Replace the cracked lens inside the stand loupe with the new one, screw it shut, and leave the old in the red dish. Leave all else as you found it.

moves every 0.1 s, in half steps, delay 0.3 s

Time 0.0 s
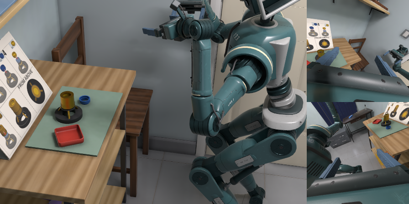C534 R539714728479538410404511526110e586758792 L506672628440529574575489565110e547727565

hold
B505502500
B517506500
B532512500
B543516500
B546516500
B539514500
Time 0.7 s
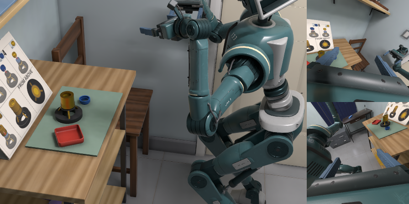C534 R532714728479538410404510527110e578758792 L500671628440529574575489565110e540727564

B526510500
B510504500
hold
hold
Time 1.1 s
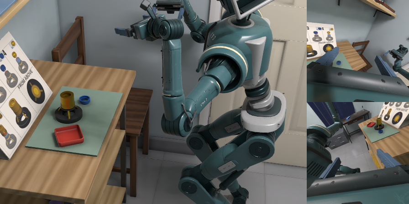C534 R514715727480538410404511526110e561758791 L481672627440529574575489565110e522727564

hold
hold
hold
L497502500498500501470
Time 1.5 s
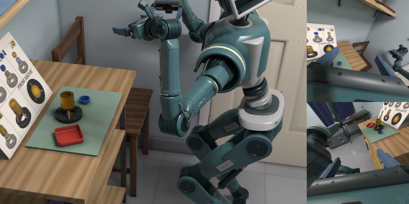C534 R514714727479538410404511526110e561758791 L481672627440529574575489565110e522727564

L484510500493502504500
L467520501482506507500
L443536503462514513500
L422550502444522520500e496466498
L413554499437528524500e458476524
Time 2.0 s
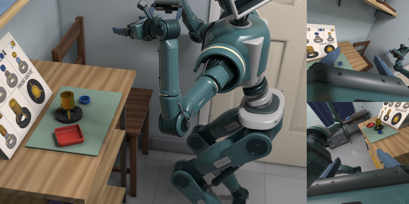C534 R514714727479538410404511526110e561758791 L479673627440531574576493565092e522727564

L416554499434534523500
L416554499430542522500
L415554500427550521500
Re502500499 L416556502426556520500e450454549
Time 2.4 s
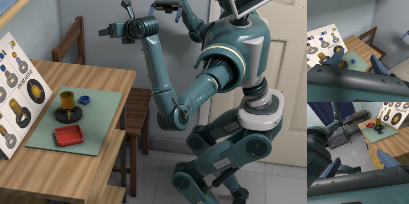C534 R514715727479538410404511526110e560758791 L462684627447552567584528546080e515722568

L419554499427562516500e469436538
L421554495432568512500e472428541
L422556494437570505500e468430555
L431562495442574501500e467444566
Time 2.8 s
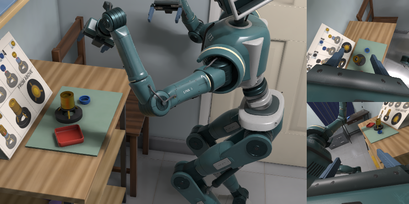C534 R514714727479538410404511526110e560758791 L444697627461577550585551488080e504712579

L441570494443576497500e464460576
L454582494450578492500
L468592495456576487500
L482592494467562485500
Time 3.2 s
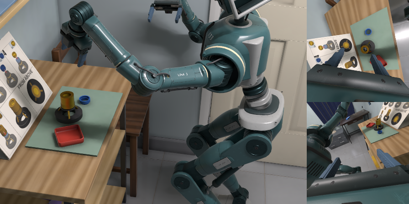C534 R514714727479538410404511526110e560758791 L429710625480594527559533427080e497700593

L493580495477546488500
L499556498486526493500
L500536500495510497500
L500518500
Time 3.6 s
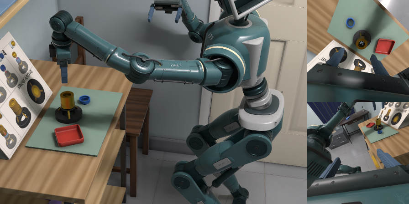C534 R514714727479538410404511526110e560758791 L423729624498600504516504401080e491702604

L500508500500500500500
hold
hold
hold
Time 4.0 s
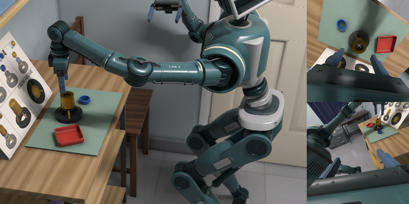C534 R514714727479538410404511526110e560758791 L423736623500600500508500400080e491705604

L506520498500512500500
L510542497500522500500
L509558495500524500500
L504560499500522500481
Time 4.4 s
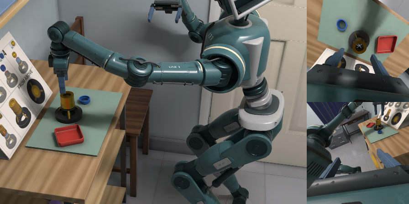C534 R514714727479538410404511526110e560758791 L424738624500600500504500400080e491706602

L503550500500514500500
L500536500
L500520500
hold
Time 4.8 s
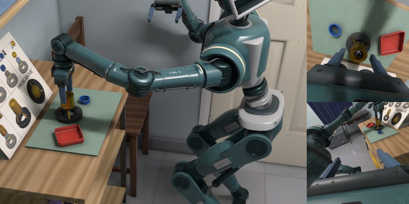C534 R514714727479538410404511526110e560758791 L425750623500600499489500401067e493712597

hold
hold
L500500500500500500460
L500500500500500500460
L500500500500500500460
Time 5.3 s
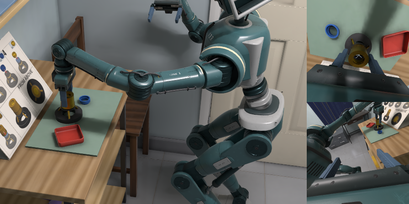C534 R514714727479538410404511526110e560758791 L425753623500600500489500401061e493713597

L500500503502502499460
L500500503500502500490
L500500503500502500490
L501502502500482500490
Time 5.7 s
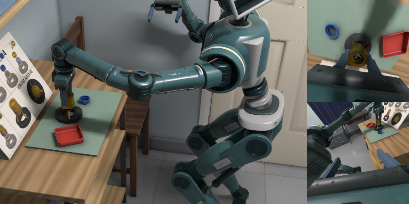C534 R514714727479538410404511526110e560758791 L425753623500600500489500401049e493713597

L500504503500446500500
L500506503500414500500
L500506503500394500500
L500506503500388500500
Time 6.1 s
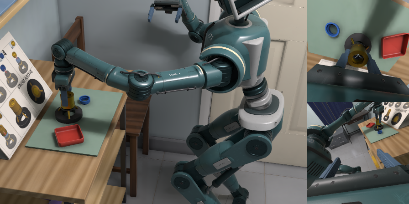C534 R514714727479538410404511526110e560758791 L425753623500600500506500400048e493713597

L500506503501384502500
L498506504501384502500
L498506504501384502500
L498506504501384502500
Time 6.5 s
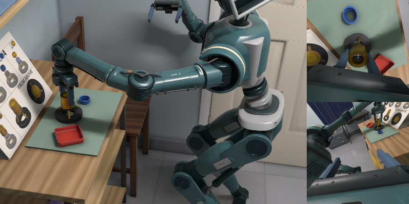C534 R514714727479538410404511526110e560758791 L425752622500600500577500436048e493714597

L498506504501384502500
L498506504501386502500
L497506505501384502500
L497506505501384502500
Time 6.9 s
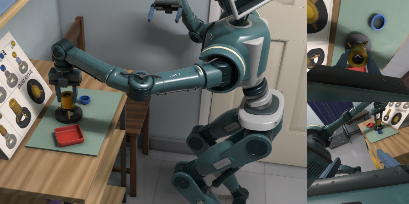C534 R514714727479538410404511526110e560758791 L425752622500600500599500516048e493715597

L495506504501384502500
L495506504501384502500
L495506504501384502500
L495506504501384502500
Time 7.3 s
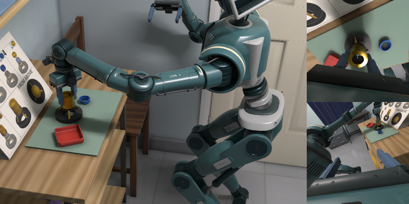C534 R514714727479538410404510526110e560758791 L426752623501600500552500586048e493715597

L495506504500384500500
L494506502500384500500
L496506501501384502500
L496506501500384500500
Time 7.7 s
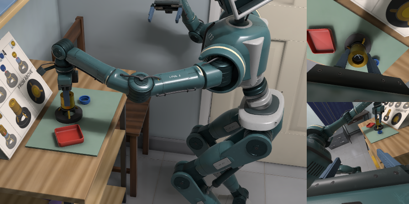C534 R514714727479538410404510526110e560758791 L426752623501600500469500595048e493716597

L496506501500384500500
L496506501500384500500
L496506501500384500500
L497506500500384500500
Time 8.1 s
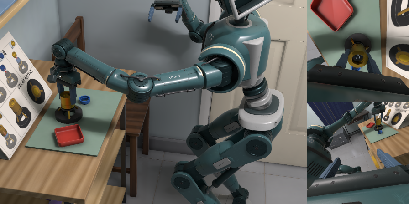C534 R514714727479538410404510526110e560758791 L425752623500600500408500539048e492717598

L497506500500384500500
L498504501500398500500
L498504501500420500500
L498504501500448500514
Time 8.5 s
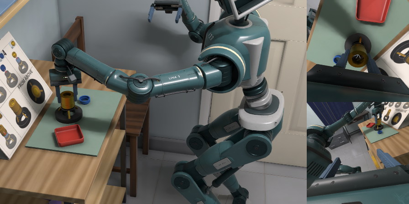C534 R514714727479538410404511526110e560758791 L425752623500600500411500455048e492718598

L498504501500476500512
hold
hold
hold
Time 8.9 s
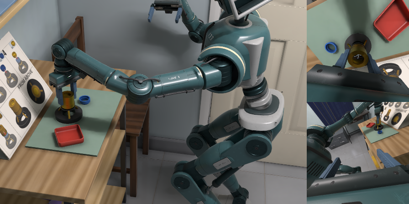C534 R514714727479538410404511526110e560758791 L425753623500600500436500423060e492719599

hold
L502498499500534500500
L502496499500570500500
L502496499500592500500
L502498499500602500500
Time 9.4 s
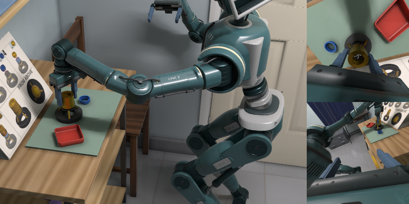C534 R514714727479538410404511526110e560758791 L425753623500600500429500430060e492719598

L500500500500608500500
L500500500500608500500
L500500500500608500500
L500500500500608500500
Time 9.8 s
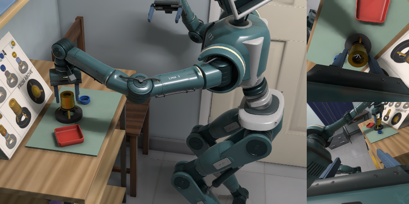C534 R514714727479538410404511526110e560758791 L425752623500600500400500496060e492717598

L500500500500608500500
L500500500500608500500
L500500500500610500500
L500500500500608500500
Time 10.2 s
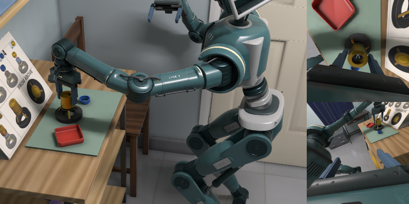C534 R514714727479538410404511526110e560758791 L425752623500600500428500570060e492716597

L500500500501608502500
L500500500501608502500
L500500500498608501500
L500500500498608501500
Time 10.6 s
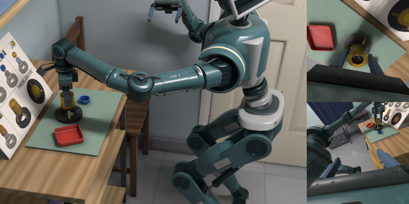C534 R514714727479538410404511526110e560758791 L425752623500600500502500600060e493716597

L500500500500608500500
L499500498500608500500
L500500500500610500500
L500500500500608500500
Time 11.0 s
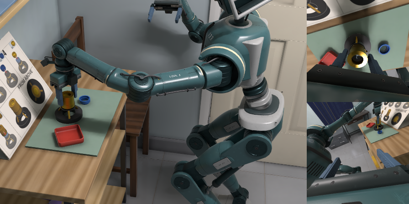C534 R514714727479538410404511526110e560758791 L425752623500600500574500567060e493715596

L500500500500608500500
L500500500500604500500
L500500500500586500500
L500500500500562500460
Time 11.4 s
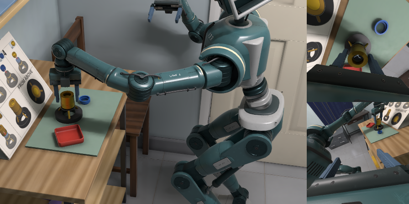C534 R514714727479538410404511526110e560758791 L425752623500600500600500492060e493714596

L500500500500534500460
L500500500500512500460
L500500500500502500460
L500500500498494501490
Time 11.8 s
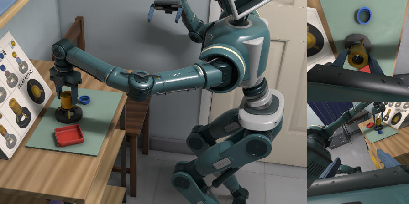C534 R514714727479538410404511526110e560758791 L425752623500600500585500447051e493714596

L500502500500464500490
L500504500500432500490
L500504500500410500500
L500504500500396500500
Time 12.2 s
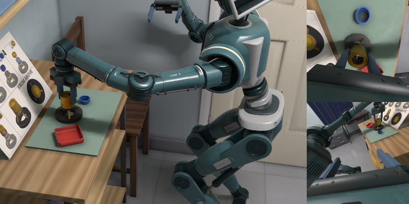C534 R514714727479538410404511526110e560758791 L425752623500600500590500456050e493714596

L500504500500392500500
L500504500500390500500
L500504500500390500500
L500504500500392500500
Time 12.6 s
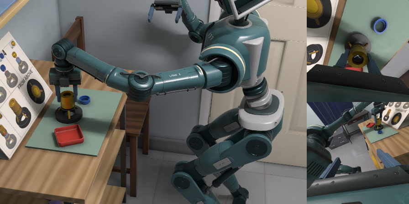C534 R514714727479538410404511526110e560758791 L425752623500600500596500527050e493715597

L500504500500392500500
L500504500500390500500
L501504502500390500500
L501504502500390500500
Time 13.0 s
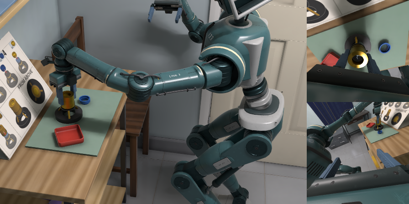C534 R514714727479538410404511526110e560758791 L425752623500600500546500589050e493715597

L501504502501392502500
L501504502501390502500
L501504502502390499500
L501504502503390500500
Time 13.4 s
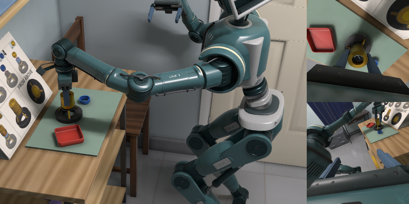C534 R514714727479538410404511526110e560758791 L425752623500600499466500594050e493716597

L501504502503392500500
L500504503503392500500
L500504503500390500500
L500504503500390500500
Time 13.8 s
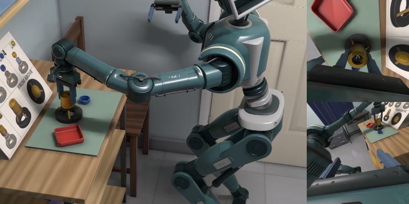C534 R514714727479538410404511526110e560758791 L425752623500600500408500540050e492717597

L500504503501390502500
L500504503500394500500
L500504503500414500500
L498504501500438500514
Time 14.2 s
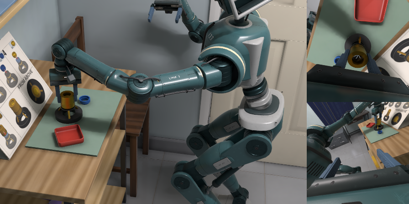C534 R514714727479538410404511526110e560758791 L425752623500600500408500460050e492718598

L498504501500466500510
hold
hold
hold
